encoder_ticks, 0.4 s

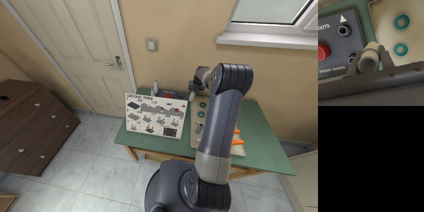R joints 0 49 65 -1 53 0, 664 3 188, 24 -1 -97, 1 -100 1, 37. Torso joints 508. Base. Head 10 51. Camera 17 166 769, 63 11 -77, 17 -99 0
2044,2600,2787,2042,2647,2051,37,508,0,0,2048,2158,2623

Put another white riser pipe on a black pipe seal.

1997,2674,2644,2031,2714,2102,1,508,0,0,2048,2157,2623
